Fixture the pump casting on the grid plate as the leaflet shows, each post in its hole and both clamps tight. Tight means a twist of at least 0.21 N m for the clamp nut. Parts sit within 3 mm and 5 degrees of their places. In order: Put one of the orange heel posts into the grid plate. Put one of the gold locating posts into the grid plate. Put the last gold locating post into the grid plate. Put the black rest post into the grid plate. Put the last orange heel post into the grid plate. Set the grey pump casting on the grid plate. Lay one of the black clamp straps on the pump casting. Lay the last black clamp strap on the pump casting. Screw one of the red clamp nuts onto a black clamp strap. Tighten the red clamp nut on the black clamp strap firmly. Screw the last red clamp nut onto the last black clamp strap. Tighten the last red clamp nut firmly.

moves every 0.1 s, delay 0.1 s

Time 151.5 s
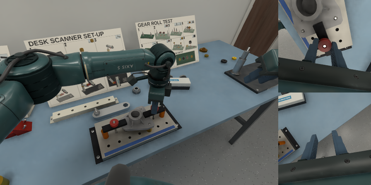C542 R589564335501587550600500499034e634540251 L515600335498600500521500598029e448540305

L500502500500554500500
L500502500499555500500
L500502500499555500500
L500502500500555501500
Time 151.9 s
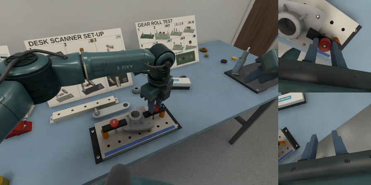C542 R589564335501587550600500499034e634540251 L515600336499600500582501557029e448540305

L500502499500555501500
L500502499499555501500
L500502499499555501500
L500502499499555501500
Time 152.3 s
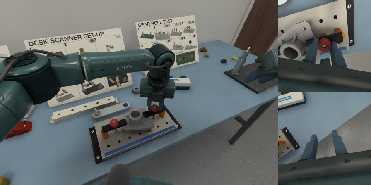C542 R589564335501587550600500499034e634540251 L515600335499600500599501483029e447540305

L500502499499555501500
L500502499499555501500
L500502499499555501500
L500502499499555501500
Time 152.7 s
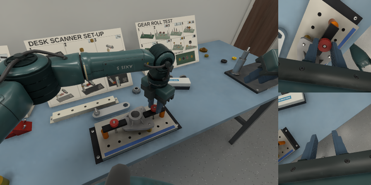C542 R589564335501587550600500499034e634540251 L515600335499600500558500419029e447541305

L499502500500555501500
L499502500500555501500
L499502500499554501500
L500502500499555501500
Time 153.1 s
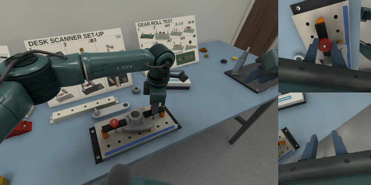C542 R589564335501587550600500499034e634540251 L515600335499600500485500401029e447541305

L500502500499555501500
L499502500499555501500
L499502500499555501500
L499502500499555501500
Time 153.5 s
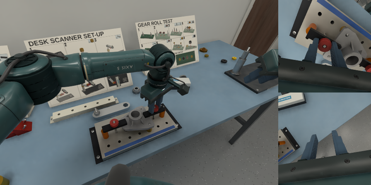C542 R590564335501587550600500499034e634540251 L515600335499600500420499440029e447541305

L499502500499555501500
L499502500499555501500
L499502500499555501500
L500502500500554502500
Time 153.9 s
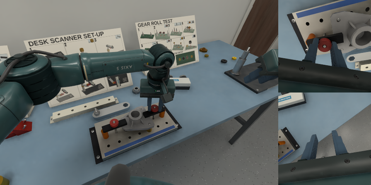C542 R589564335501587550600500499034e634540251 L515600335500600500401500514029e447541305

L500502500500554502500
L500502500500551501500
L500502500500534501500
hold
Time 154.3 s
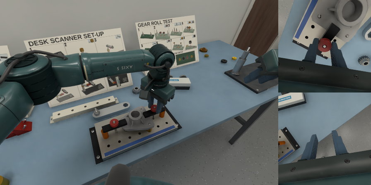C542 R589564335501587550600500499034e634540251 L515600335499600500435499576029e447541305

hold
hold
L500500500500500500500
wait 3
L500500500500500500510
hold
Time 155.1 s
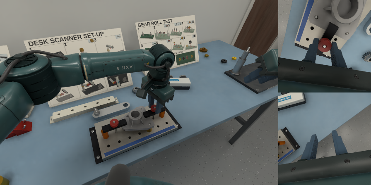C542 R589564335501587550600500498034e634540251 L515600335499600500439499579029e447541305

hold
hold
L500500500500492501500
L500501500500472501500
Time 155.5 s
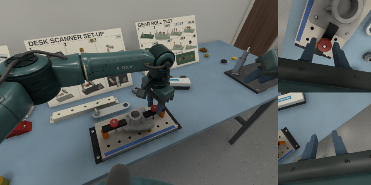C542 R589564335501587550600500499034e634540251 L515600335499600500439499579039e447541305

L500502500500455500500
L499501500500447499500
L499500500500445499500
L500500500500445500500
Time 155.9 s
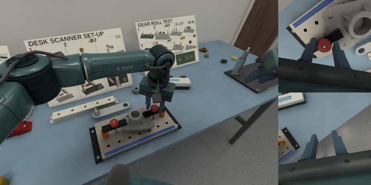C542 R589564335501587550600500499034e634540251 L515601335499600500404499527039e447541305

L500500500500445500500
L500500500500446500500
L500500500501446500500
L500500500501445500500
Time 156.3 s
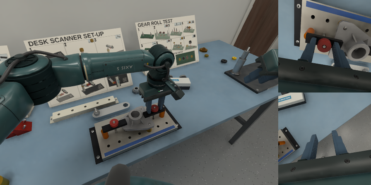C542 R589564335501587550600500499034e634540251 L515601335499600499413499451039e447541305

L500500500500445499500
L500499500500445499500
L500500500500446500500
L500500500500446500500
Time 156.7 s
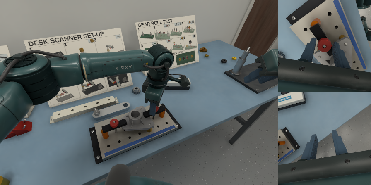C542 R589564335501587550600500499034e634540251 L515600335500600500473500404039e447541305

L500500500500445500500
L500500500501445500500
L500500500501446500500
L500500500501446499500
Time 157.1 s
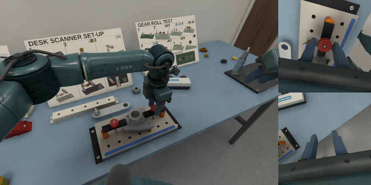C542 R589564335501587550600500499034e634540251 L515601335499600500549501413039e447540305

L500500500500445499500
L500500500500445500500
L501500500500446500500
L500499500500446500500
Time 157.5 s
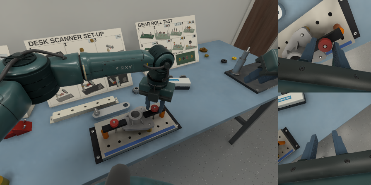C542 R589564335501587550600500499034e634540251 L515601335499600501596501473039e447540305

L500499500500445499500
L500500500500445500500
L500500500500445500500
L500500500501446500500
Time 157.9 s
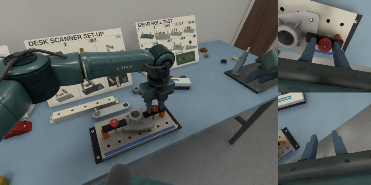C542 R589564335501587550600500499034e634540251 L515600335499600500587501549039e447540305

L500500500501446500500
L500500500500445500500
L500500500500453499500
L500500500500474500500
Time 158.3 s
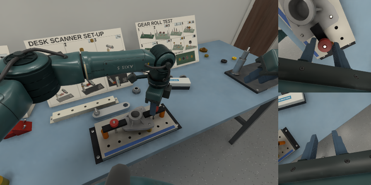C542 R589564335501587550600500499034e634540251 L515600335498600501527500596039e448540305

L500500500500492500500
L500500500
L500500500500500500462
hold
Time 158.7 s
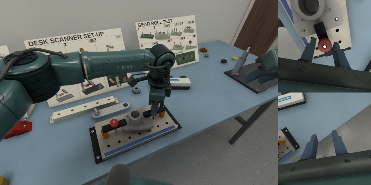C542 R589564335501587550600500499034e634540251 L515600335498600501514500599039e447539305

hold
hold
hold
hold
L500500500500508500500
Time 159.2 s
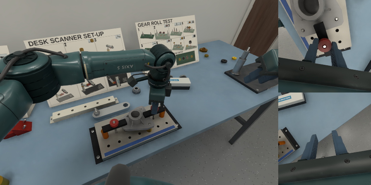C542 R589564335501587550600500499034e634540251 L515600335498600501513500599029e448539305

L500500500500528500500
L500500500500546500500
L500500500500554500500
L500500500500555500500
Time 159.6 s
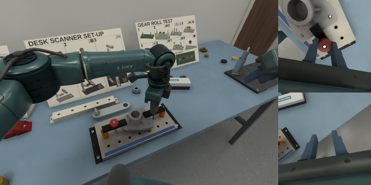C542 R589564335501587550600500499034e634540251 L515600335499600501547500588029e447540305

L500500500500555501500
L500500500500554501500
L500501499499554501500
L500501499499555501500
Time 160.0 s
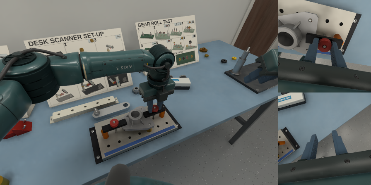C542 R589564335501587550600500499034e634540251 L515600335500600501596500529029e447540305

L500501499500555501500
L499501499500555501500
L499501499500555501500
L499501499500554501500
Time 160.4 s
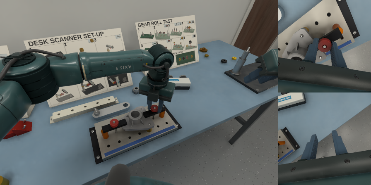C542 R589564335501587550600500499034e634540251 L515600335501600501588500453029e446540305

L499501499500554502500
L499501499500555502500
L499501499500555501500
L499501500500555501500
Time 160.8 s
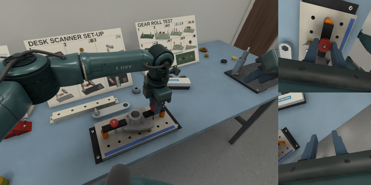C542 R589565335501587550600500499034e634540251 L515600335500600500529500404029e447540305

L499501500500555501500
L499501500500554501500
L499501500500554501500
L499501500500555501500
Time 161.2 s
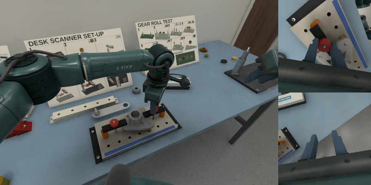C542 R589564335501587550600500499034e634540251 L515600335500600499453499412029e447541305

L499501500500555501500
L499501500500555501500
L499501500500555501500
L499501500500554501500
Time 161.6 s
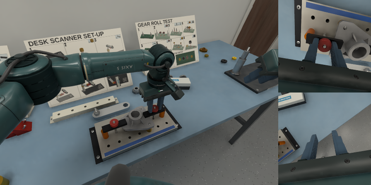C542 R589564335501587550600500499034e634540251 L515600335499600499404499472029e447541305

L499501500500554501500
L499501500500555501500
L499501500500555501500
L499501500500547501500
